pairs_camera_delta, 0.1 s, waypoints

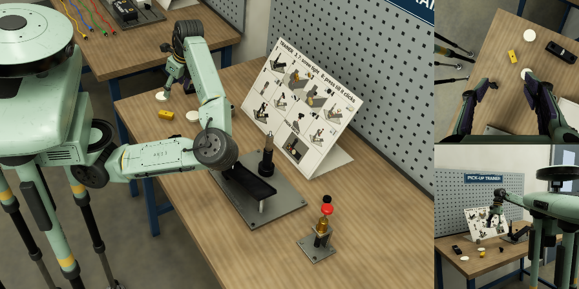R -136 -185 1415, -23 53 82, 64 -55 54, 69. Base. Camera 1037, 1 -73 -69

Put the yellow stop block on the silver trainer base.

position x=-25 y=-7 z=+49 rotation rx=+1.3 ry=-8.2 rz=-3.7 grip=-4 | base forward=-1 left=+0 turn_left=+0.0
